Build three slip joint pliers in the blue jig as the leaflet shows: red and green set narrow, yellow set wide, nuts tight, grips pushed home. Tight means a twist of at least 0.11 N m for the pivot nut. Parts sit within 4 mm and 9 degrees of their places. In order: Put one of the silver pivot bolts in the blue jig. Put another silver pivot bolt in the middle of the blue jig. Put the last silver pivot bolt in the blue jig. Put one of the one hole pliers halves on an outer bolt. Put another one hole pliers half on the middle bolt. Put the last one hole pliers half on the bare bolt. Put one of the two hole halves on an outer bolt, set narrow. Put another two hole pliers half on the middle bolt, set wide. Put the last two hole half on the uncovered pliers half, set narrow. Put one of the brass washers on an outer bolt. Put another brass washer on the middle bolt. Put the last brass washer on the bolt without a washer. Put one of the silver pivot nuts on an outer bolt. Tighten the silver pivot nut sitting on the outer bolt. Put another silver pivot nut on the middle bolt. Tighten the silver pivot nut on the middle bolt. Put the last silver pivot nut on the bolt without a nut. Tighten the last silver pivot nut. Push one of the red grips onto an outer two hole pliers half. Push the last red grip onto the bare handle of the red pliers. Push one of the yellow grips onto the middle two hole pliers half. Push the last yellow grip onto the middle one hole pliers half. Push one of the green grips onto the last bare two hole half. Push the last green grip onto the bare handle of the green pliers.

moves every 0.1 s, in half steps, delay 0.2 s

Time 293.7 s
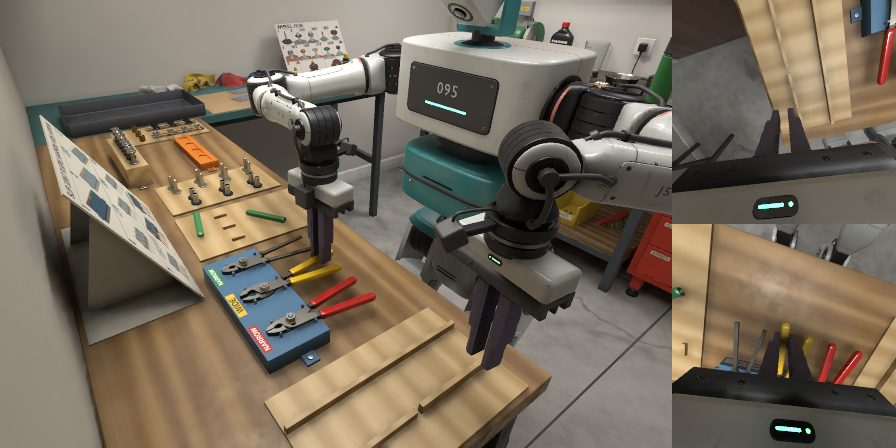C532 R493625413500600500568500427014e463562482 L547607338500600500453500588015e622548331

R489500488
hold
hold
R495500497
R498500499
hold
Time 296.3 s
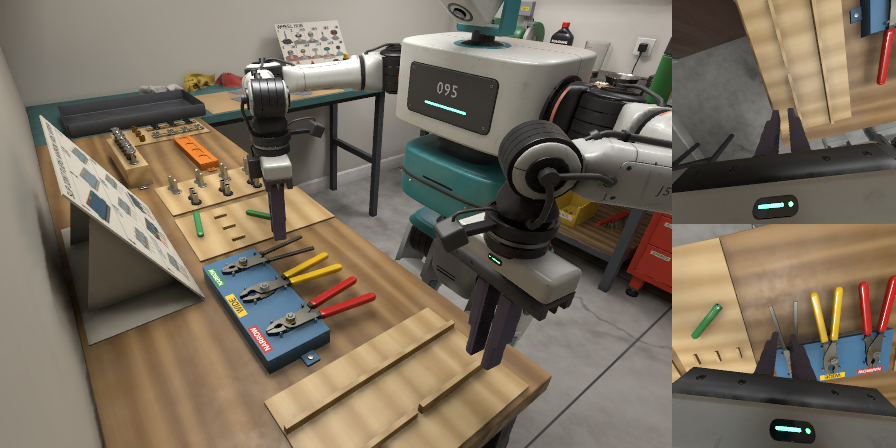C532 R468615424500600500513500401021e460557498 L547607338500600500453500588015e622548331

R417500546502572501500
R417500546502574501500
R416502545502574501500
R416502545500574500500
R418504545500572500500
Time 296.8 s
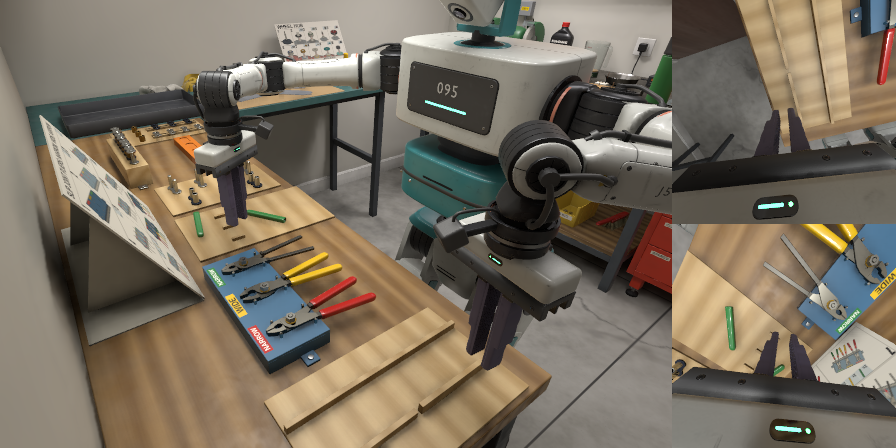C532 R445615437500600500445500417021e459557509 L547607338500600500453500588015e622548331

R422510543502566501500e502496518
R427518539501558503500
R447528527501540503500
R470536516502520501500
R488524507
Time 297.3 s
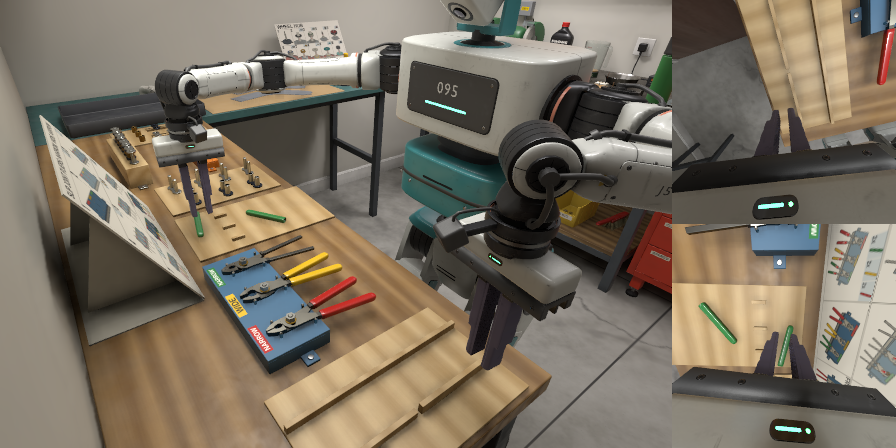C532 R425620447501600500408501461021e460558513 L547607338500600500453500588015e622548331

hold
R500500500499500502500
hold
R500502500
R498516499
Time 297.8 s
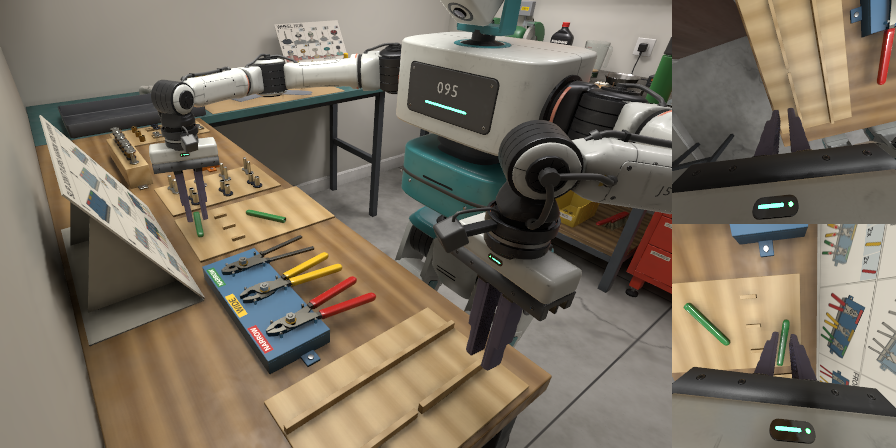C532 R423623448500600500407500464021e460559514 L547607338500600500453500588015e622548331

R498530499
R498536499
R500532500
R500518500
hold
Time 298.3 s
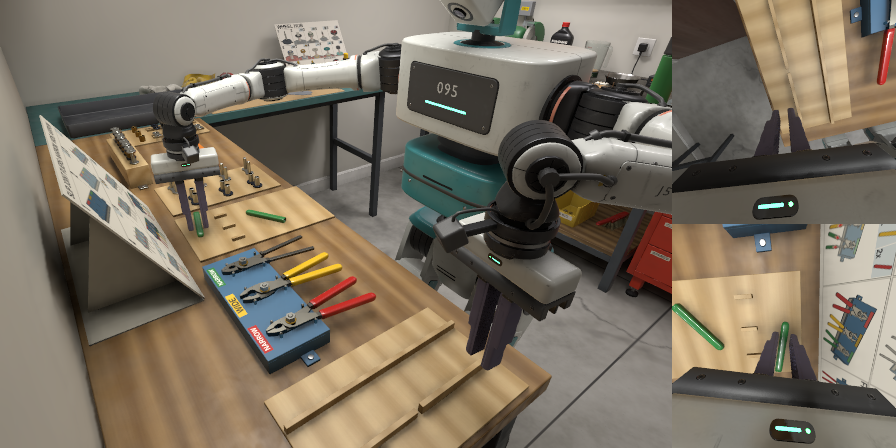C532 R423630448500600500407500464021e460562513 L547607338500600500453500588015e622548331

hold
R500500500500500500479
hold
hold
hold
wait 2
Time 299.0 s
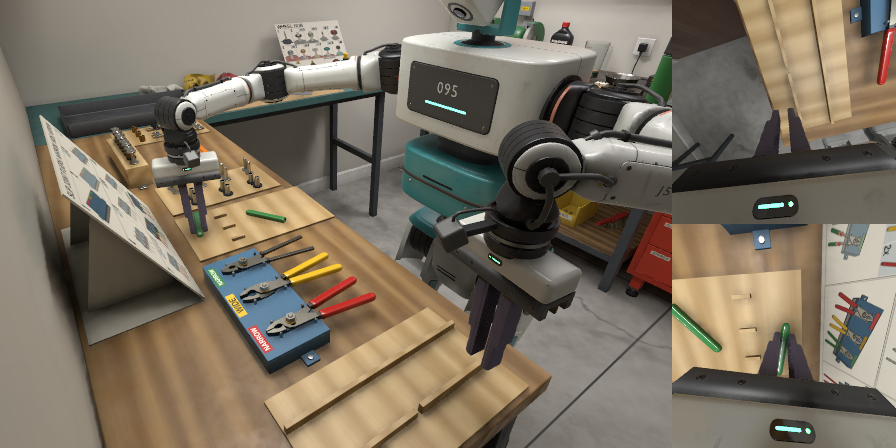C532 R423631448500600500407500464014e460563513 L547607338500600500453500588015e622548331

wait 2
R501472498
R508444498500498500500
R534438496500490500500
R561448490500480500500e501476520
R585466486501460498500
R599486483501440498500
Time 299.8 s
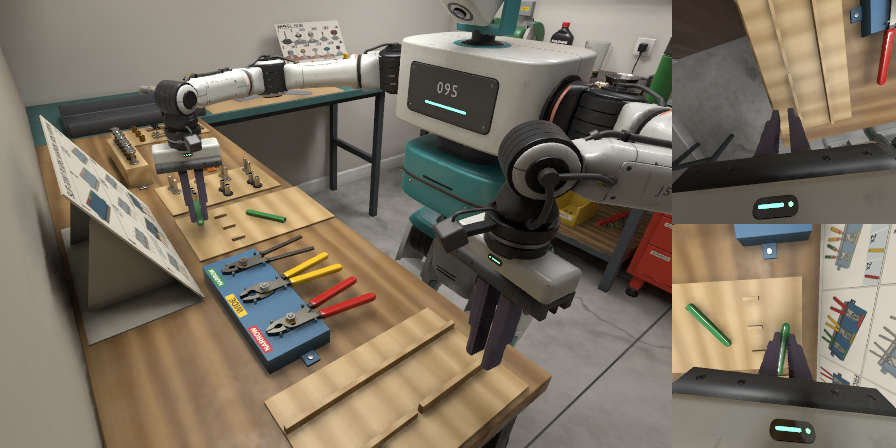C532 R428620447499600500409499458014e460558516 L547607338500600500453500588015e622548331

R604496484501430498500
R606500483501428498500
R607502481499428497500
R606502480499428497500
R606500480501430498500e496500473
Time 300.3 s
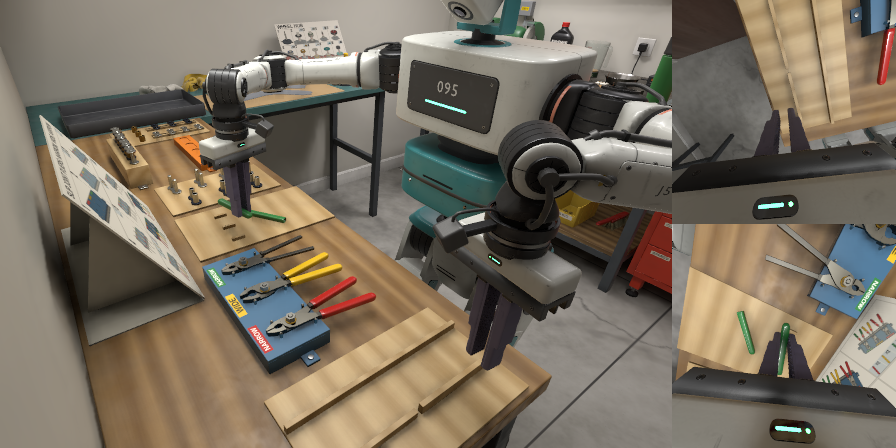C532 R456617443499600500448499414014e460559517 L547607338500600500453500588015e622548331

R607500481501430498500e495496463
R606500483501428498500
R605500482501430498500
R603502481501436498500
R597506482499446497500
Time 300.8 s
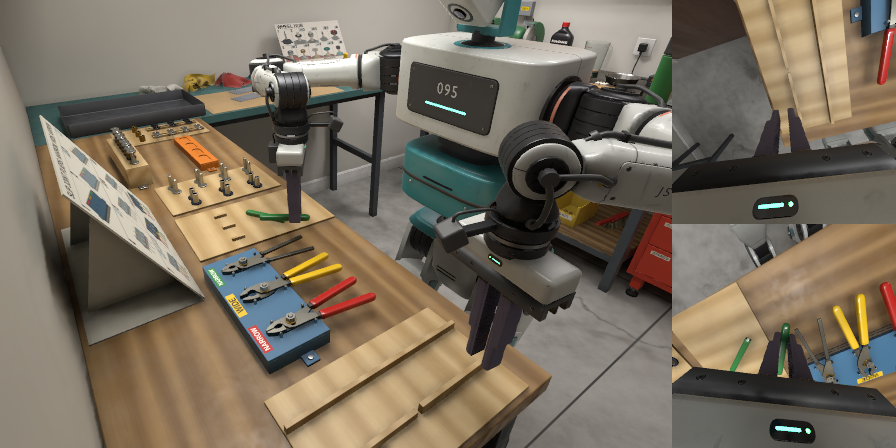C532 R488617437499600500521500402014e459559506 L547607338500600500453500588015e622548331

R582514484499468497500
R565526485501488498500
R535536490
R509536494498500499500
R497522498
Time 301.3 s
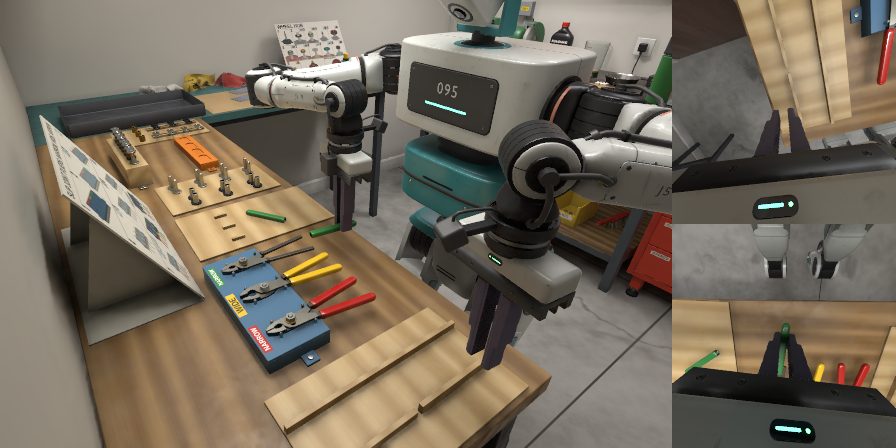C532 R508621433500600501547501412014e461563491 L547607338500600500453500588015e622548331

hold
hold
R501500498
hold
R497500493500502500500
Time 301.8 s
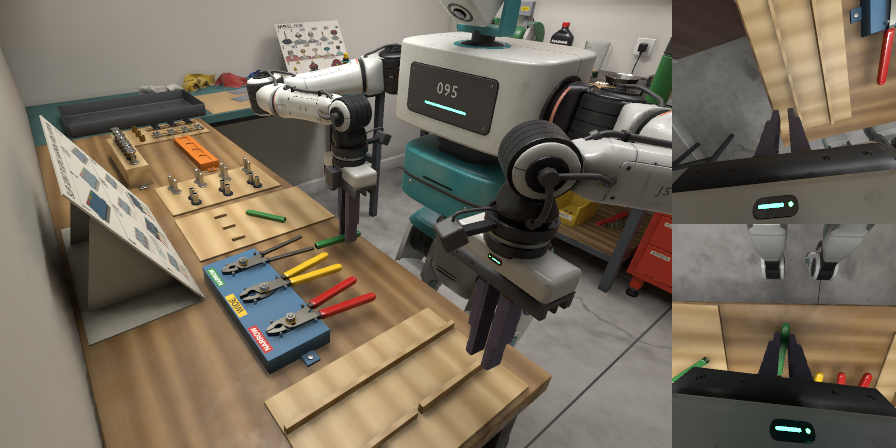C532 R508625433500600500547500412014e461564492 L547607338500600500453500588015e622548331

R494500487500504500500
R490500486
R487500491500502500500
R491500496
hold
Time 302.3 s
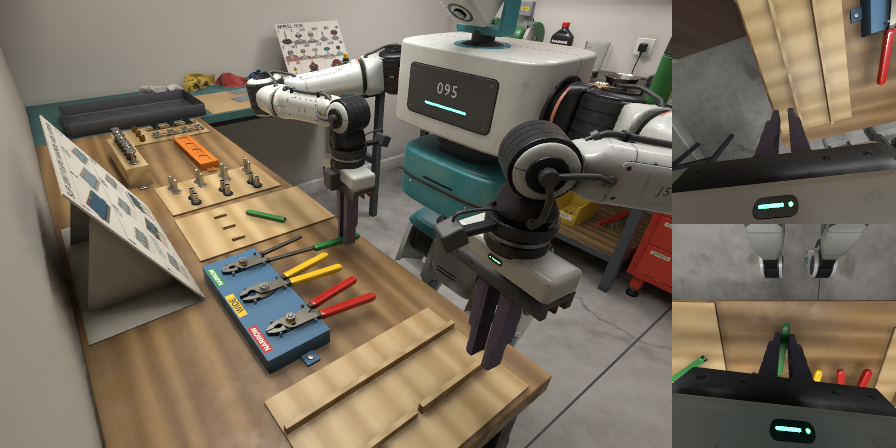C532 R506625430500600500545500411014e461564491 L547607338500600500453500588015e622548331

R500500500499500502500
hold
hold
R478500490
R456500479
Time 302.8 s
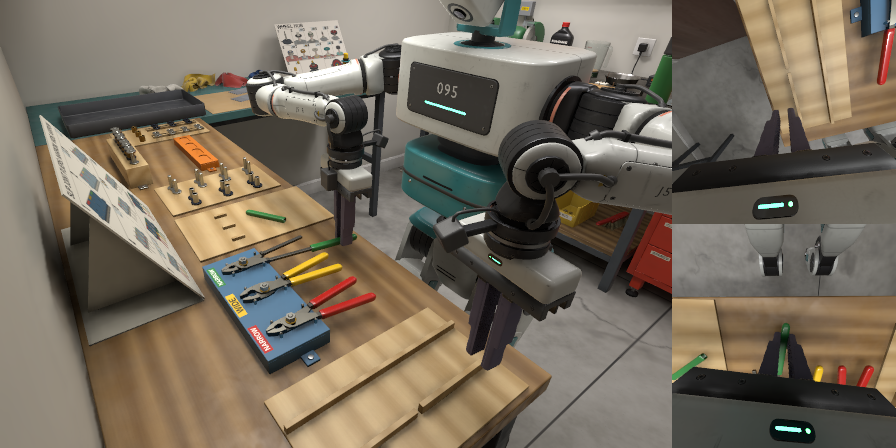C532 R505625430500600500545500411014e461564491 L547607338500600500453500588015e622548331

R444500473501498498500
R438498471500496500500
R443500475e498488503
R453500481499498502500
R468500487
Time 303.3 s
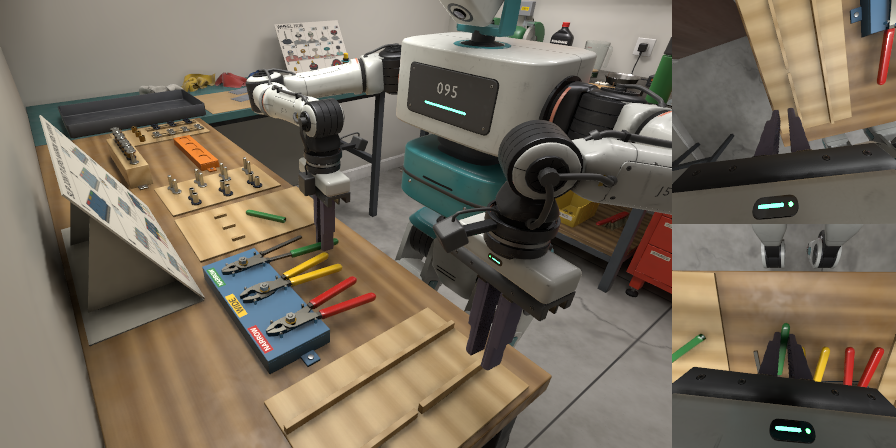C532 R492625424501600500546500411014e461563492 L547607338500600500453500588015e622548331

R479500489
R485500490
R487500491
hold
hold
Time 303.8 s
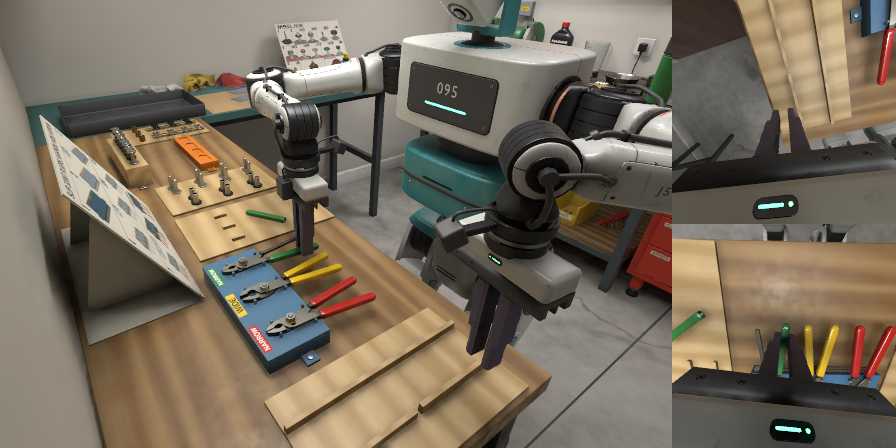C532 R485625421500600500547500412014e461562491 L548607338500600500453500588015e622548331

R496500499
R500500500
R500500500
hold
hold
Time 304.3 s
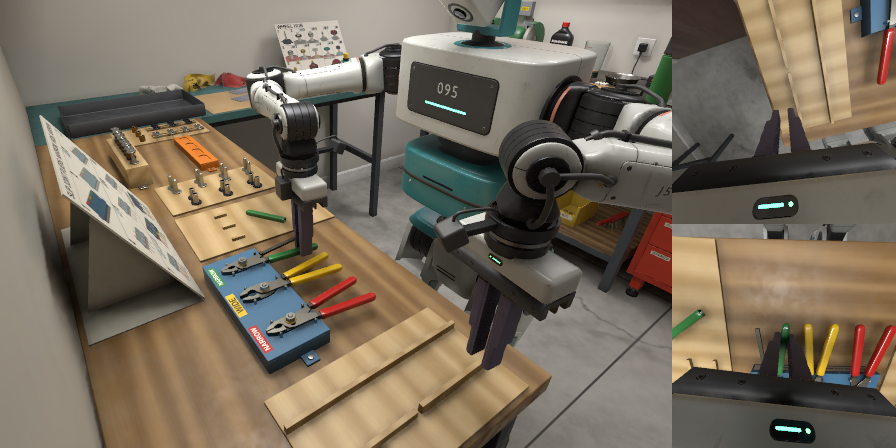C532 R485625421500600500547500412014e461562492 L547607338500600500453500588015e622548331

R500500500500500500515
R500500500500500500507
hold
hold
hold
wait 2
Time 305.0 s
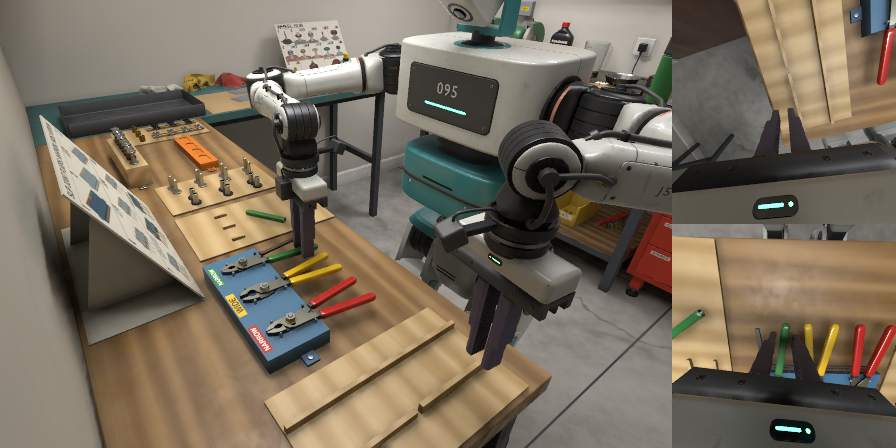C532 R485625421500600500547500412021e461562492 L547607338500600500453500588015e622548331

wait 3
R499474502500504500500
R496450507500510500500
R488456518500534500500
R479476529500558500500
R477490532500568500500
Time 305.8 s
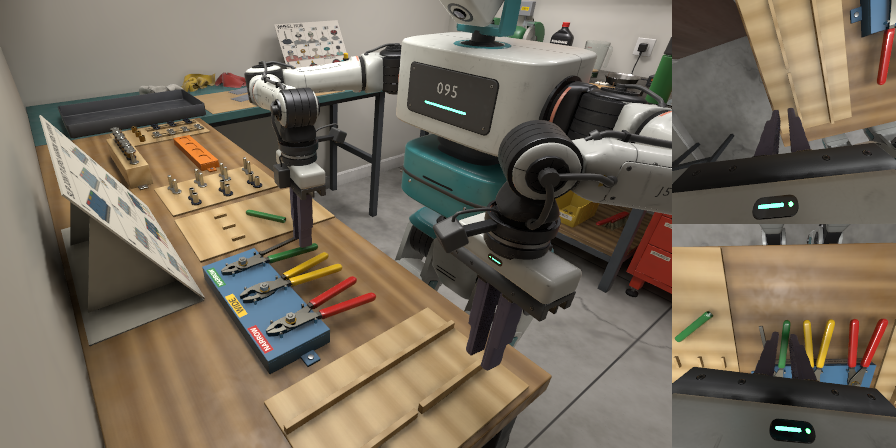C532 R484617422500600500535500406021e460559494 L548607338500600500453500588015e622548331

R480496530500572500500
R483498527501572498500e498492529
R481498526501570498500e499494528
R481498526500570500500e499500531
R483500527500572500500e500502529
